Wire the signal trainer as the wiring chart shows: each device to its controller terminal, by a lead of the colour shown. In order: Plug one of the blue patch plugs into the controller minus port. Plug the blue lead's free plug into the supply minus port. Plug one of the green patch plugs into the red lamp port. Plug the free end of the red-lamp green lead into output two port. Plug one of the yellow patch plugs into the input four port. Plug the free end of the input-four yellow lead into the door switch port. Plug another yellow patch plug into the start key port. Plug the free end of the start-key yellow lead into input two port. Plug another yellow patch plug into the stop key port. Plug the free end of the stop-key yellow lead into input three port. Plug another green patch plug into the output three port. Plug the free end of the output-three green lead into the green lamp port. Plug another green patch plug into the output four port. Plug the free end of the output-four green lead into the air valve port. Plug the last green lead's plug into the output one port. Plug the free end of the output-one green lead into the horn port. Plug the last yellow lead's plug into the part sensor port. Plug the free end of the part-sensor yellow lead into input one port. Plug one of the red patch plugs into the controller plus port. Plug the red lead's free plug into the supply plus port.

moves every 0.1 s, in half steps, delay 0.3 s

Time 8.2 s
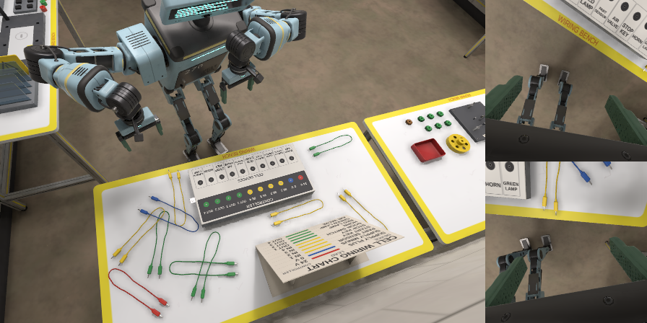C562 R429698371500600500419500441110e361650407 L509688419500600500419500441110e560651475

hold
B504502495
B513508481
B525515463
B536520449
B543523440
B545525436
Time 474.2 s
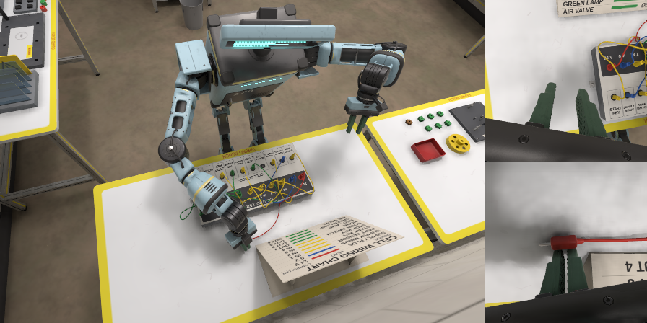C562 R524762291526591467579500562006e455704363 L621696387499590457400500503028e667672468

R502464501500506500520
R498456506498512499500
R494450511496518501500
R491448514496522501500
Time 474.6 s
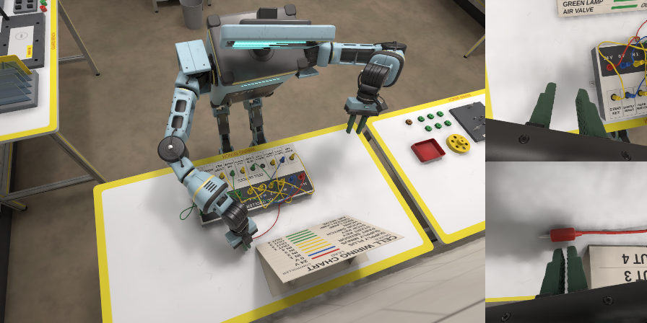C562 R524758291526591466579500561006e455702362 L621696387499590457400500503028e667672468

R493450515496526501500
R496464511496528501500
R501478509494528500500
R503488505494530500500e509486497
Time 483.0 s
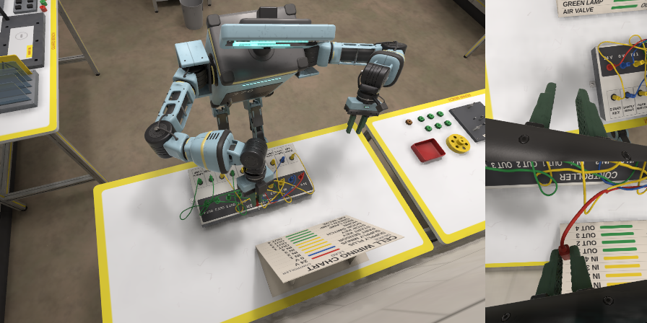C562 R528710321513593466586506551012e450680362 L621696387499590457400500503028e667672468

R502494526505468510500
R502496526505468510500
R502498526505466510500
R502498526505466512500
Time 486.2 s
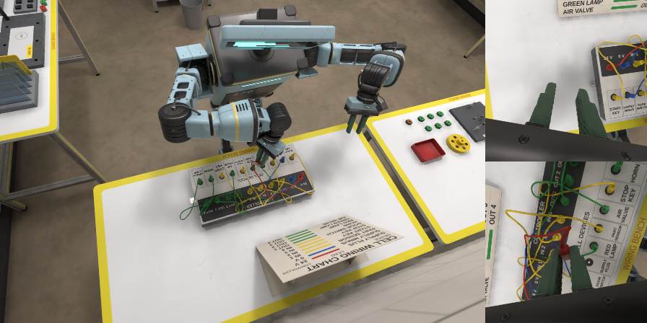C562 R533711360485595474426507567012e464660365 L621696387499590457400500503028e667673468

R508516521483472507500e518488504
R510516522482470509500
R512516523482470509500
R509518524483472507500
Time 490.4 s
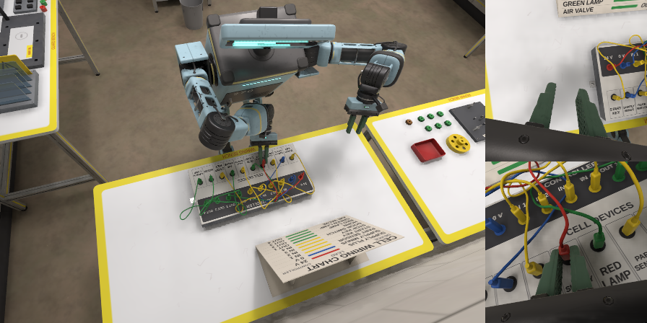C562 R541746377507569428400500491012e493671366 L621696387499590457400500503028e667672468

R499506502
R499512502
R499514502
R499514502
R500518500
R500522500
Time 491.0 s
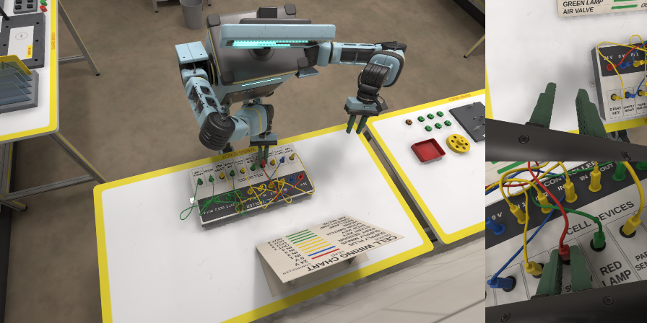C562 R541747377507569428400500491012e493672366 L621696387499590457400500503028e667672468

R500520500
R500522500
hold
hold
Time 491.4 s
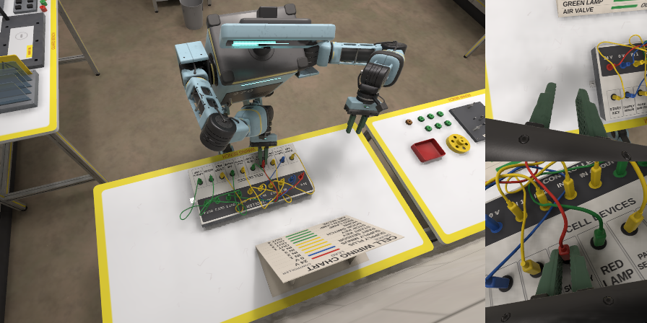C562 R541749377507568427400500491012e494673366 L621696388499590457400500503028e667672468

R498512499e496496499
R500504500506498500516
R500502500
hold
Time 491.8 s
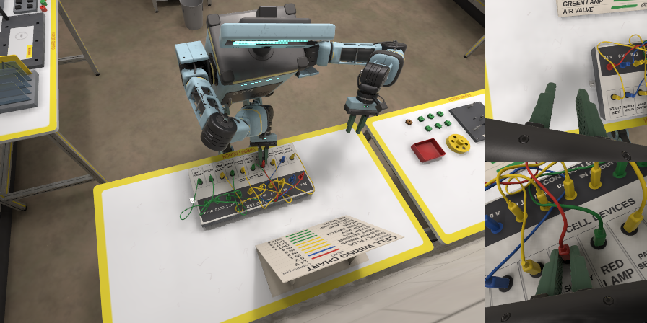C562 R541749377507567426400500491012e495673366 L621696388499590457400500503028e667672468

R500500500502500501500
hold
R500500500
hold
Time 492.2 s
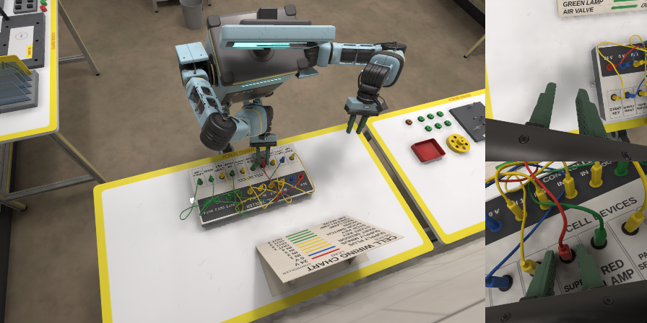C562 R541749377507569428400500490028e494672366 L621696387499590457400500503028e667673468

hold
R500486506
R498472512
R498460518
R498450520e502452513
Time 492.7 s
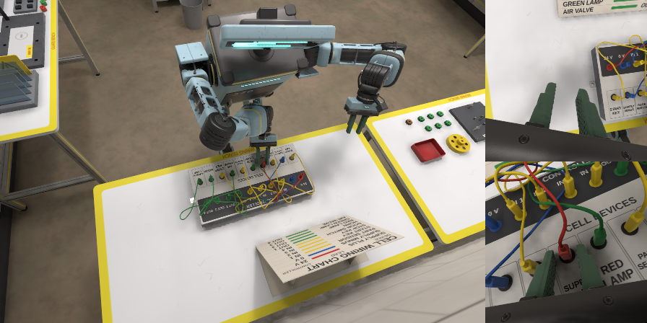C562 R541749377507569428400500490028e494672366 L621696387499590457400500503028e667673468

R498438518506496502500e488428517 Le500498500
R498426514513492504540 L500500500500500500540
R494418506519490506540 L500498500500500500540
R487420500525486508540 L500504500500500500540
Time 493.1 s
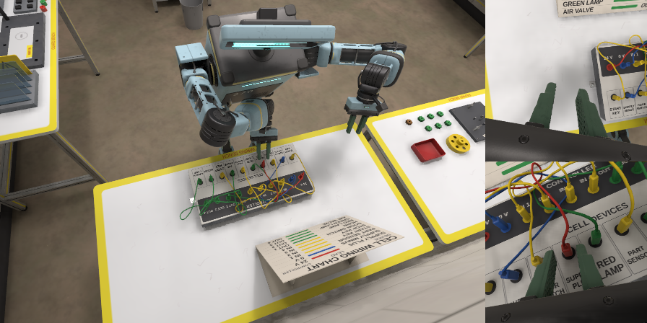C562 R541741381507569428400500490028e494666368 L621696387499590457400500503028e667673468

R480418496527484509540 L500500500500500500540
R473422493529484509540 L498500499500500500540
R467426492529484509533e399480508 L498500499500500500533
R465428491527482509500 L500500500
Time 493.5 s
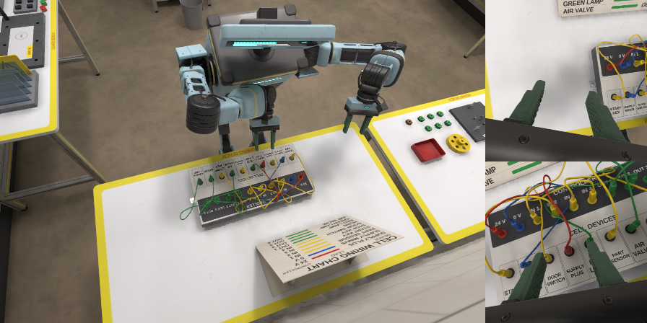C562 R540723383509579439402498482062e480653369 L621696387499590457400500503062e667672468

R464428493527482509500
R464428493529484509500
R467434492527486509500
R471442493521488507500
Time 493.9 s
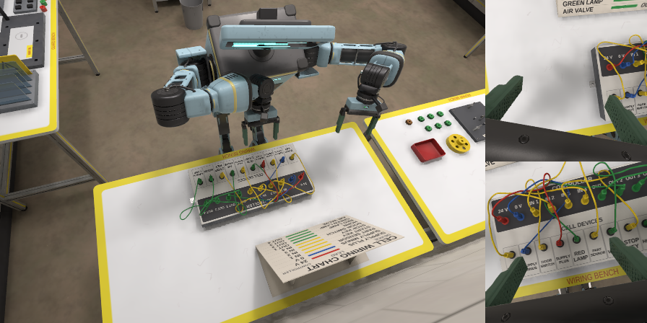C562 R533707381511590458405497469110e458648370 L621697387499590457400500503110e667673468

R476452496517488507500e477494507
R480460498515490507500
R484468497511494504500
R489478496510496503500
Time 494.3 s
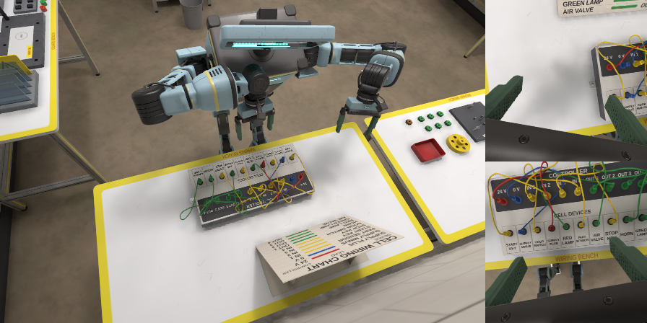C562 R525691380509597479410499457110e446648372 L621696387499590457400500503110e667672468

R494488498
hold
hold
hold
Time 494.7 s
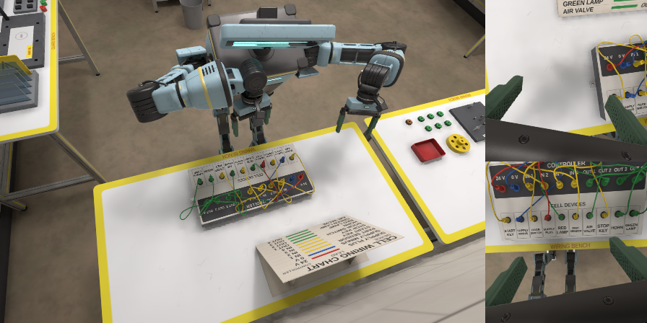C562 R522685379507599487412500453110e444648373 L621697387499590457400500503110e667672468

hold
hold
hold
hold
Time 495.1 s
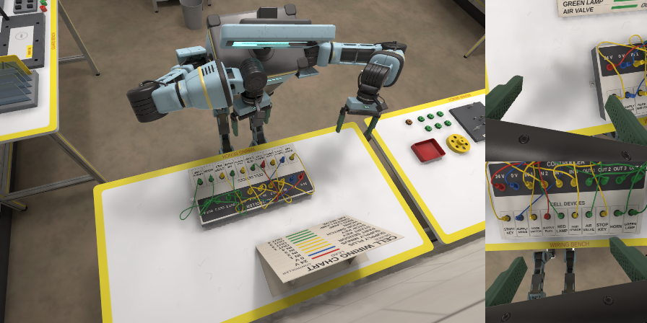C562 R522684379507599488412500452110e444648373 L621696388499590457400500503110e667672468

hold
hold
hold
hold
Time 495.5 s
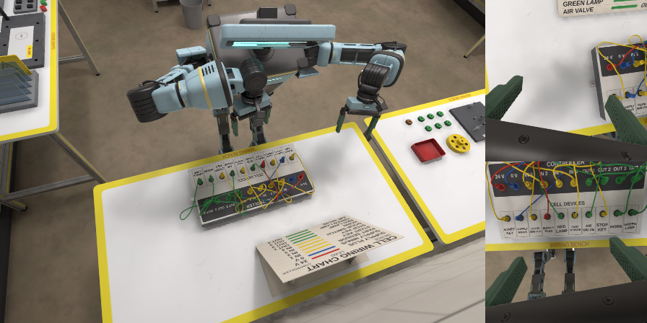C562 R522684379507599488412500452110e444648373 L621696387499590457400500503110e667672468

hold
hold
hold
hold
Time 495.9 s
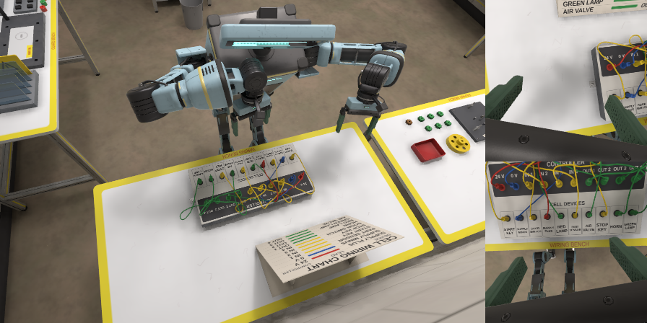C562 R522684379507599488412500452110e444648373 L621696387499590457400500503110e667672468

done
